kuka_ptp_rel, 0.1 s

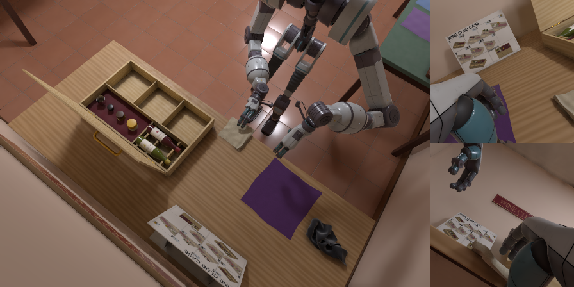R joints 12 12 -37 111 -96 -34 94, 591 28 819, 88 7 -47, 47 4 88, 69, tips 21 13 153, 30 103 155, 5 103 155. L joints 49 54 -25 124 45 -81 45, 649 264 973, 0 -14 -99, -100 1 0, 50, tips 21 -23 153, 30 -93 155, 6 -93 154. Torso joints 481. Base. Camera 1326 247 2197, -36 -18 -91, -60 80 8

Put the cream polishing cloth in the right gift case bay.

R: PTP_REL {A1 0.30, A2 0.02, A3 -0.03, A4 -0.07, A5 0.38, A6 -0.02, A7 -0.25}
L: PTP_REL {A1 0.05, A2 -0.01, A3 0.01, A4 0.00, A5 0.02, A6 -0.03, A7 -0.01}
L: GRIP(49.5)
